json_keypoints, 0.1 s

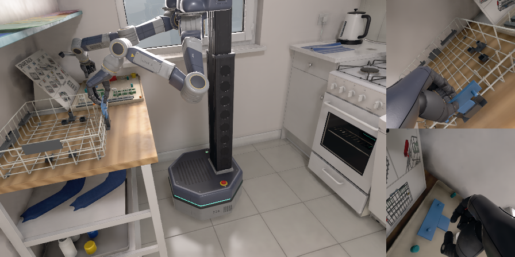R 640 -311 903, 0 0 -100, -1 -100 0, 9, tips 18 30 106, 18 64 107, 6 44 74, -10 40 66, -21 39 60. L 498 294 967, 4 -1 -100, -98 18 -4, 1, tips 15 -37 124, 21 -55 126, 4 -52 126, -12 -50 120, -27 -50 110. Base. Camera 340 1257 1328, -19 -85 -50, -97 25 -6
{"right": {"points": [640.1, -310.5, 1023.0, 640.4, -296.5, 902.9, 640.2, -325.1, 903.0], "thumb": [17.6, 30.1, 106.5], "index": [18.0, 63.8, 107.5], "middle": [6.4, 43.5, 74.0], "ring": [-10.1, 40.4, 65.8], "little": [-21.0, 38.7, 59.9]}, "left": {"points": [493.1, 295.5, 1087.4, 487.8, 295.9, 967.0, 508.6, 292.1, 967.9], "thumb": [15.4, -37.4, 124.0], "index": [21.0, -54.7, 125.7], "middle": [3.9, -52.4, 125.6], "ring": [-12.0, -49.9, 120.0], "little": [-27.4, -49.7, 109.6]}, "base": [0.0, 0.0, 0.000]}

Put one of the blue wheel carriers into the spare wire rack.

{"right": {"points": [640.1, -310.5, 1022.9, 640.4, -296.5, 902.9, 640.2, -325.2, 903.0], "thumb": [17.6, 30.0, 106.5], "index": [18.0, 63.7, 107.4], "middle": [6.4, 43.5, 73.4], "little": [-20.7, 38.6, 60.0]}, "left": {"points": [493.2, 295.9, 1083.2, 488.4, 296.2, 962.9, 508.2, 292.6, 963.8], "thumb": [16.4, -51.9, 119.0], "index": [20.3, -45.2, 122.2], "middle": [4.1, -49.1, 123.8], "ring": [-11.8, -48.6, 119.5], "little": [-27.3, -49.7, 109.6]}, "base": [-0.2, 0.1, 0.000]}
